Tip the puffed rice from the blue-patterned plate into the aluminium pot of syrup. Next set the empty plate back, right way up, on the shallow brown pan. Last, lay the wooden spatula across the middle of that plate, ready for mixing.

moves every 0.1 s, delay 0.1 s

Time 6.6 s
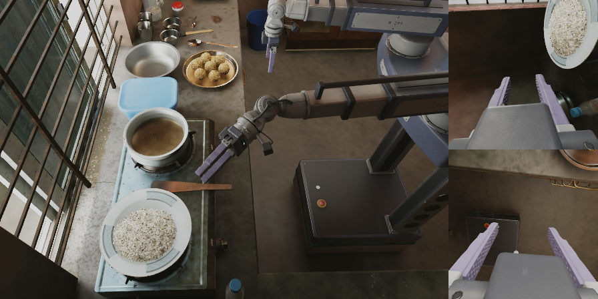C554 R548720512500600500498500600080e573657509 L486674352431527433519596519040e554657397

R500530500e500524500 L500526500e500524500
R500530500e500524500 L500526500e500524500
R500530500e500524500 L500526500e500524500
R500529500e500524500 L501525500e501524500
R500530500e500524500 L501525500e501524500
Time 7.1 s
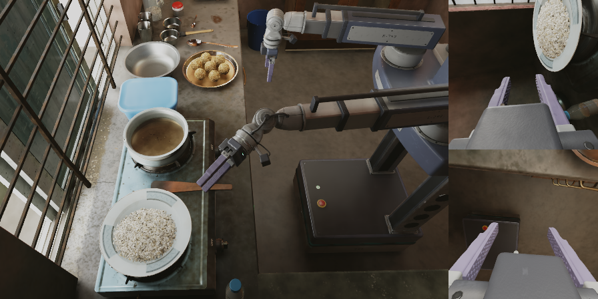C554 R548731513500600500498500600080e573669509 L486686352432528433520596520040e554669397

R500528500e500524500 L501524501e501524500
R501526500e500524500 L500521500e501524500
R501521500e500522500 L500518500e501522500
R501515500e500516500 L500513500e501516500
R500509500 L501508500
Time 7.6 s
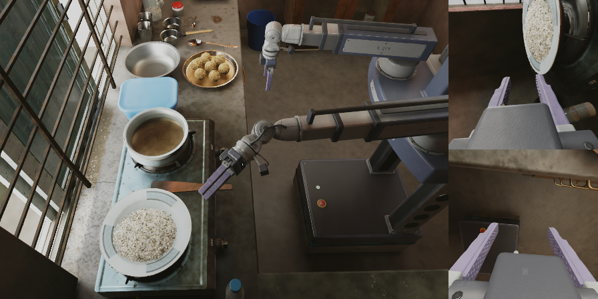C554 R548743512500600500498500600080e573681509 L486696352431526432518597518040e554681397

R500504500 L501504500
hold
L500499500
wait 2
R500500500
R500504500e500505500 L500504500e501505500
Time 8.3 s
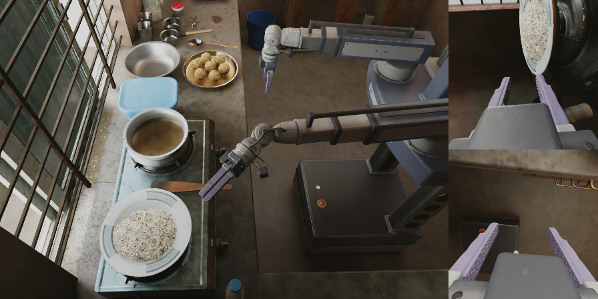C554 R548744512500600500498500600080e573682509 L486698352431526432518597518040e554682397

R500512500e500513500 L500512500e501513500
R500522500e500520500 L500521500e500520500
R500528500e500524500 L501527500e500524499
R501531500e500525500 L501530500e500525499
R501529500e500524500 L501527500e500524499
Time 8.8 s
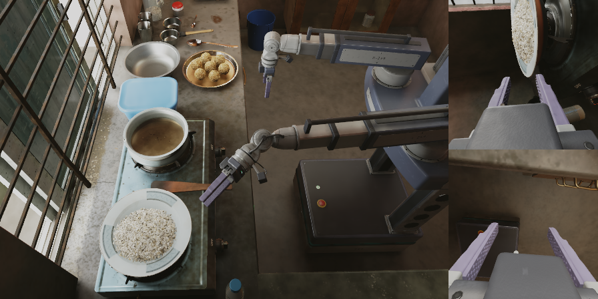C554 R548754512500600500498500600080e573691509 L486708352431527433519596519040e554691397

R500527500e500524500 L500523500e500524500
R500521500e500522500 L500517500e501522500
R500511500
hold
hold
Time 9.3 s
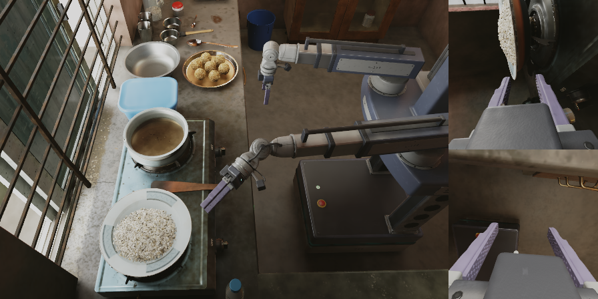C554 R548762512500600500498500600080e573699509 L486716352431526432518597518040e554699397

hold
hold
L498499500500504500497
L495500499500509500492
L489500496500515500500
L485501494500518499487
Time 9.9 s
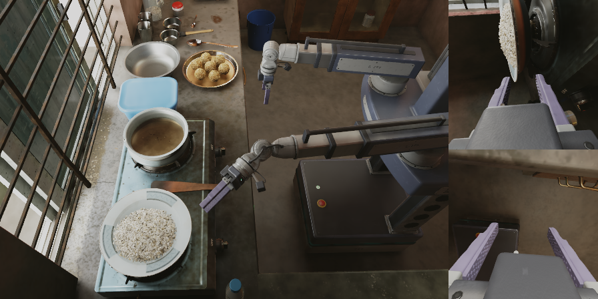C554 R548762512500600500498500600080e573699509 L485716351426526438520596517040e556699392

L482500493500519500500
L482500494500518500500
L482498493500516501500
L481498493499512501500
L483498493499508500500
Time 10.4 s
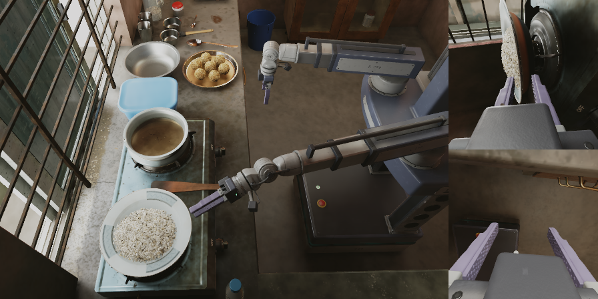C554 R548762512500600500498500600080e573699509 L475716347411526463524596510027e555699377

L486499495500504500500
L492499497
hold
hold
hold
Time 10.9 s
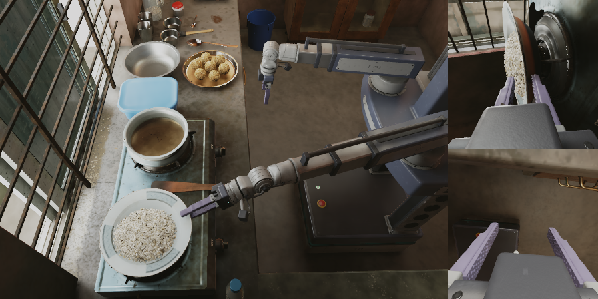C554 R548762512500600500498500600080e573699509 L471716346410526466525596509027e552699374

hold
hold
L500500501
hold
hold
hold
L500499500500500500473
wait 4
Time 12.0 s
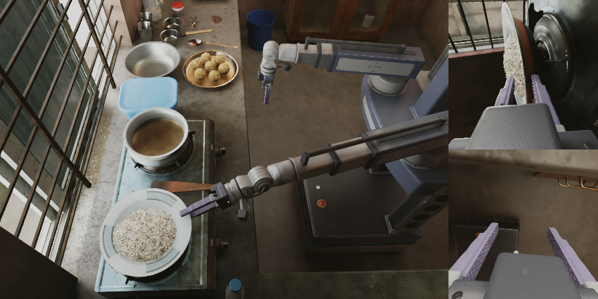C554 R548762512500600500498500600080e573699509 L471716346410527467525596509019e551699374

hold
hold
hold
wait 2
L501497500499500501500
hold
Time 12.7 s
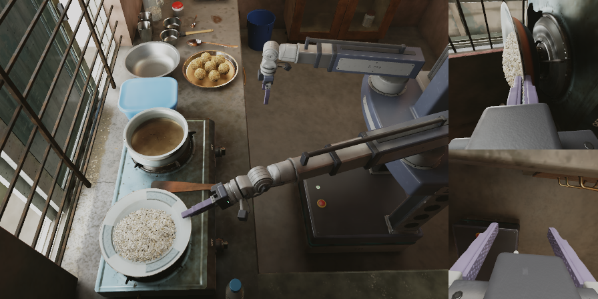C554 R548762512500600500498500600080e573699509 L471716346410527466526596509003e551699374

R501495500e500496500 L501493500e501496500
R501487500e500488500 L500485500e500488500
R500478500e500480500 L500475500e501480500
R500471500e500476500 L501468501e501476501
R500467500e500475500 L501465501e502475501
R501468500e500476500 L501466500500500501500e502476500
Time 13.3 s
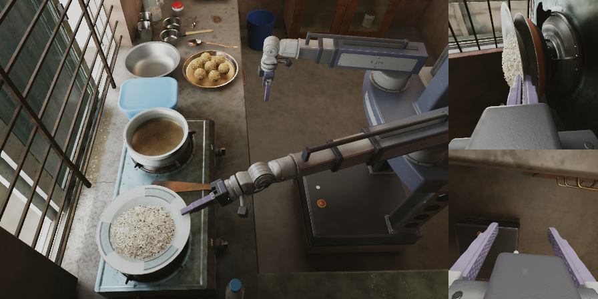C554 R548754512500600500498500600080e573690509 L471708346410526466525596509003e552690375

R501469500e500476500 L500470500e501476500
R501470501e500476500 L501473500e500476500
R500475501e500476501 L501477500e499476500
R500484500 L501484500
R500493500
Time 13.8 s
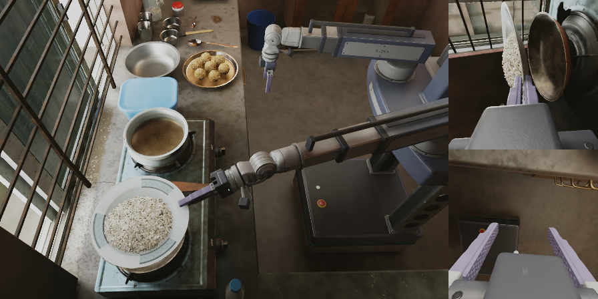C554 R548742513500600500498500600080e573678509 L471696346410527466525596509003e552678375

hold
hold
hold
L501497507499501502500
L502497517499503502500
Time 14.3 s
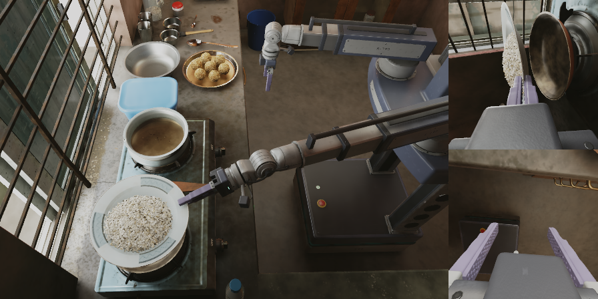C554 R548741512500600500498500600080e573679509 L471696347410527467525596509003e552679375

L505496533499505502500
L508496545499507502500
L508496553496509501500
L506497553493509500500
L504497548488508499500
